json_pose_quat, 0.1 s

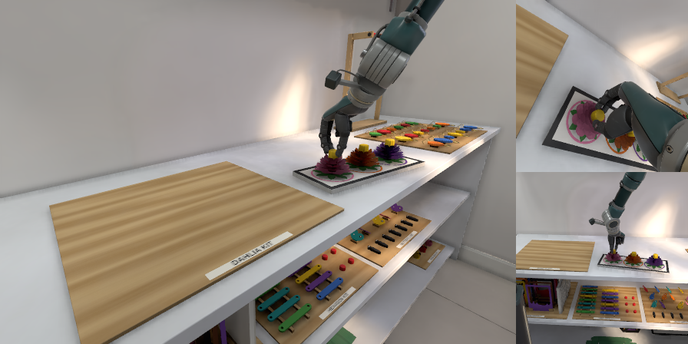R 318 -479 79, 0 0 -100, 85 -53 0, 20, tips 15 27 124, 24 62 125, 6 63 126, -10 41 59, -22 41 53. Base. Camera 100 158 261, 54 -77 -35, -82 -57 -2
{"arm": {"position": [0.318, -0.479, 0.079], "rotation": [0.001, 0.875, 0.484, 0.001], "gripper": 0.020, "thumb": [0.015, 0.027, 0.124], "index": [0.024, 0.062, 0.125], "middle": [0.006, 0.063, 0.126], "ring": [-0.010, 0.041, 0.059], "little": [-0.022, 0.041, 0.053]}, "base": [0.000, 0.000, 0.000]}

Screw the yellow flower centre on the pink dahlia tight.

{"arm": {"position": [0.318, -0.479, 0.078], "rotation": [0.000, 0.881, 0.473, 0.000], "gripper": 0.005, "thumb": [0.016, 0.032, 0.123], "index": [0.023, 0.060, 0.125], "middle": [0.006, 0.060, 0.125], "little": [-0.021, 0.041, 0.053]}}
